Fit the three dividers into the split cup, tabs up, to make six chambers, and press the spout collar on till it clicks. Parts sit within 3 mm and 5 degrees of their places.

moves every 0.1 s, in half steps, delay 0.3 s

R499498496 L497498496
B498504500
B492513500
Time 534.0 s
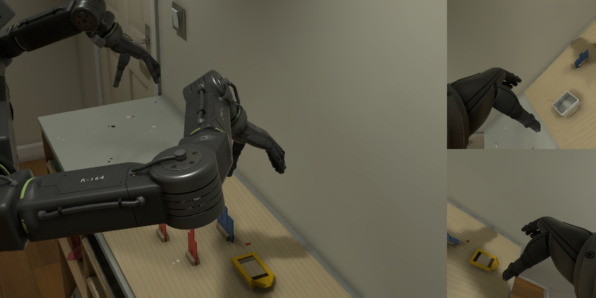C528 R516654519500600501595500532081t513490603i518589604m503589605r489590602l476588586e488613435 L448644605500600500405500468081t513510603i518411604m503410605r489410602l476412586e357629610

R494498501 B484525500
B477536500
B472544500
B469548499
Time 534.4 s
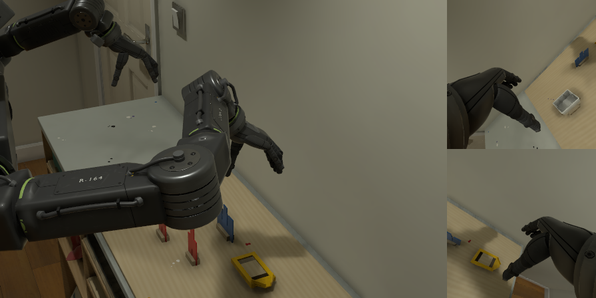C528 R512655522499600501595500532081t513490603i518589604m503589605r489590602l476588586e482612439 L444643608499600501405500468081t513510603i518411604m503410605r489410602l476412586e351629614

B469549499
B471546500
B475540500
L505498493 B481531500
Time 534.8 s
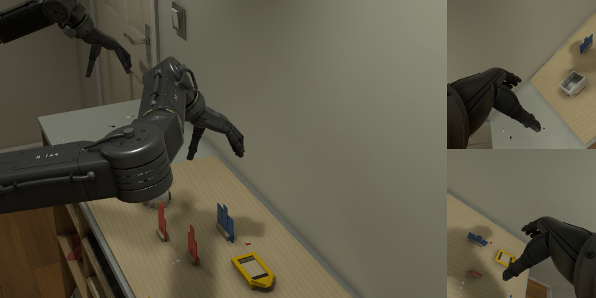C528 R491654539500600500595500532081t513490603i518589604m503589605r489590602l476588586e463613454 L423644625500600500405500469081t513510603i518411604m503410605r489410602l476412586e333629630

B488519500
B495507500
hold
hold
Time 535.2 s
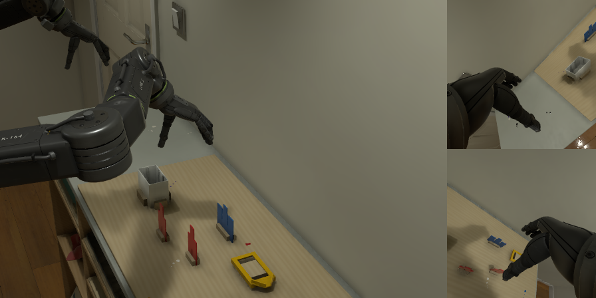C528 R478654549500600500595500532081t513490603i518589604m503589605r489590602l476588586e451613464 L411644636500600500405500469081t513510603i518411604m503410605r489410602l476412586e321628640

hold
hold
hold
hold
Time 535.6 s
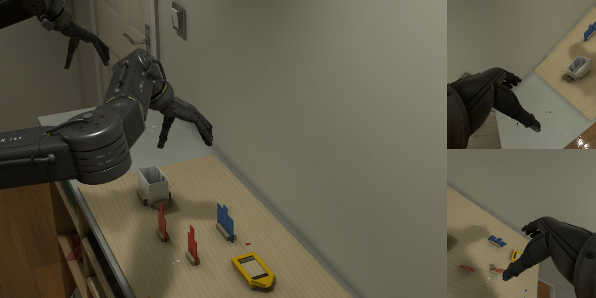C528 R480655548500600501595500531081t513490603i518589604m503589605r489590602l476588586e451613464 L412644635500600501405500469081t513510603i518411604m503410605r489410602l476412586e320629640

hold
R503500493
hold
hold
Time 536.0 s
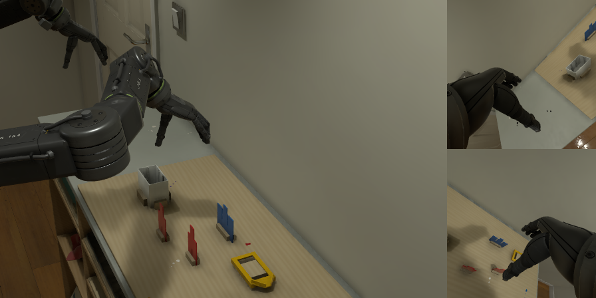C528 R478654549500600500595500532081t513490603i518589604m503589605r489590602l476588586e451613465 L411644636500600500405500469081t513510603i518411604m503410605r489410602l476412586e320629640

hold
hold
hold
Rm500499500
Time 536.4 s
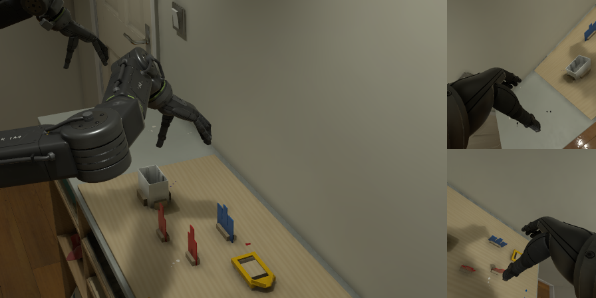C528 R479654549500600500595500531081t513490603i518589604m503589605r489590602l476588586e451613465 L411644635500600500405500469081t513510603i518411604m503410605r489410602l476412586e320629640

Ri498500500m500484499r500491501l500498501
Ri496500500m500463488r500464495l502480506
Ri496500500m501453468r502446473l505455497
Ri497500500m502464463r502456456l506448473
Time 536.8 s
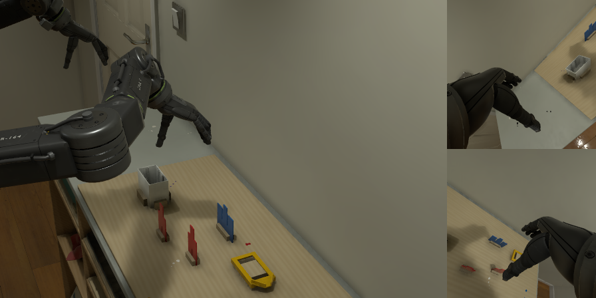C528 R479654549500600500595500531081t513490603i517589604m503586605r489588602l476587586e451613465 L411644635500600500405500469081t513510603i518411604m503410605r489410602l476412586e320629640

Rm502483472l504466460
Rm501496488
Rm500499494l500500488
Rm500500496r500500495l500501495
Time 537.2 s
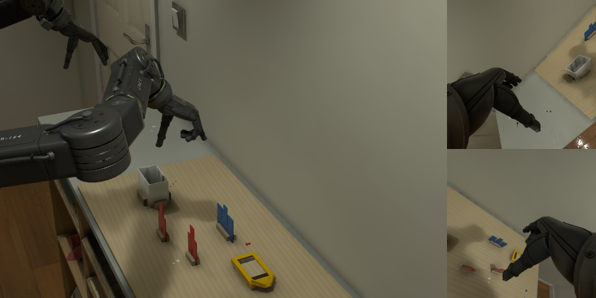C528 R479654549500600500595500531061t513490603i513589604m505537569r491533564l482532565e451613465 L411644635500600500405500469081t513510603i518411604m503410605r489410602l476412586e320629640

R504506499t500506501i500495501
R510514500502498500500t500511501i500489501e498492502
R521532504504498501500t500512501i500488501e497486507
R532550508507496503500t500513500i500487500e499494504
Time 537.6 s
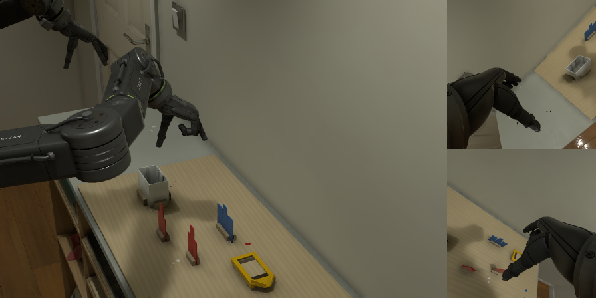C528 R479654549500600500595500531059t513491604i513588604m505537563r491533556l482533550e451613465 L411644635500600500405500469081t513510603i518411604m503410605r489410602l476412586e320629640

R546572513509494504500t500512500i500487500e502516510
R556588515513492503500t500513500i500487500e508552509
R561600518515490505500t500513500i500488500e508572511
R561610518517490505500t500511500i500489500
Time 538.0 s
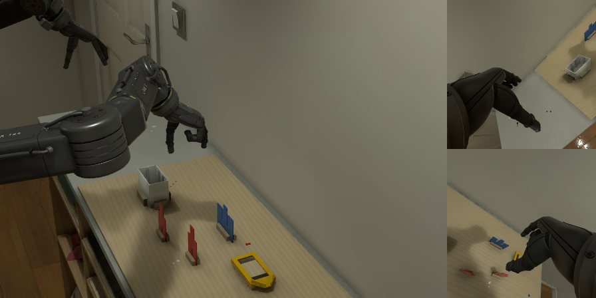C528 R483661550499600503594500533035t513506605i513571605m505537562r491533555l482533550e451612466 L411644635500600500405500469081t513510603i518411604m503410605r489410602l476412586e320629640

R559614516517490505500t500508500i500495500
R554612515515490505500t500502500i500495500
R548602512515490503500t500503500
R539590512513492501500t500503499i500496499
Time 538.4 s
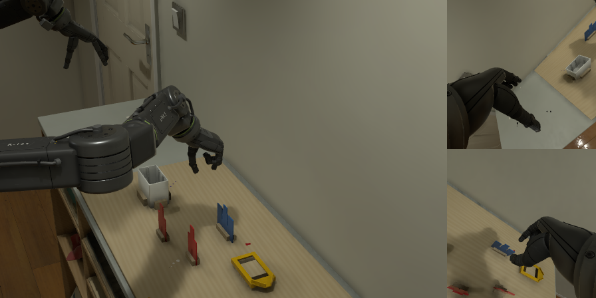C528 R493678554495599511592501539015t513520605i513558605m505537562r491533555l482533550e452624468 L411644635500600500405500469081t513510603i518411604m503410605r489410602l476412586e320629640

R530572508511496502500t501513497i501488497m500500498r500501498l501500499
R522554506506498501500t500503499i500498499m499500500r500501500l501500500
R513534501t501507498i501493498m500500499r500501499l500500499
Rt499495502i499507502m500500501r500500501l500500501
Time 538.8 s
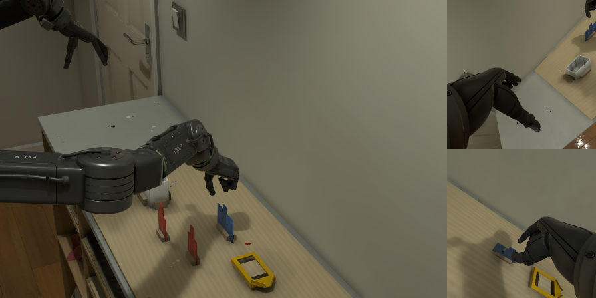C528 R500693557492598517590500543007t513525604i513552604m505537562r491533555l482533549e451634471 L411644635500600500405500469081t513510603i518411604m503410605r489410602l476412586e320629640

R504506497502500500500
Ri499506502
Rt500498500
hold
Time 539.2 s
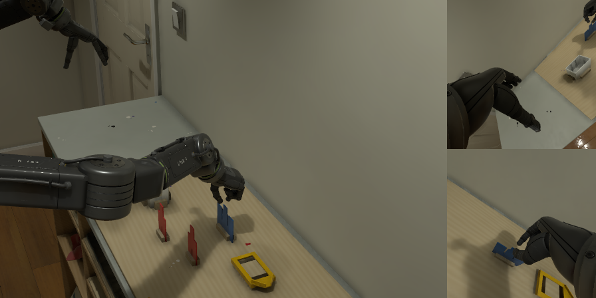C528 R502697557491598518590500543007t513525604i513553605m505537562r492534555l482533550e451637473 L411644635500600500405500469081t513510603i518411604m503410605r489410602l476412586e320629640

hold
R497498496
R497500496
R499510496
R500522498500498500500i500499500
R502528498t500505499i500494498m500500499r500500499l500500499
R500530498t500502500i500498500m500500501r500500501l501500500e497512513
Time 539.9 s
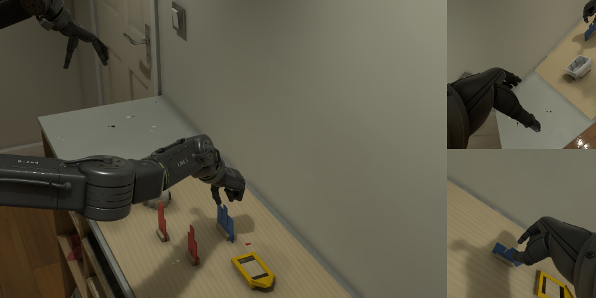C528 R502698557491598519590500543010t513523604i513555606m505537562r492534555l482533550e451638473 L411644635500600500405500469081t513510603i518411604m503410605r489410602l476412586e320629640

R500520498t500504499i500496499m500500499r500500499l500500499
Rt501505499i501495499m500500497r500500498l500500498
Rt500499500i500501500m500500501r500500501l500500501
Rt500499501i500500501m500500501r500500501l500500501
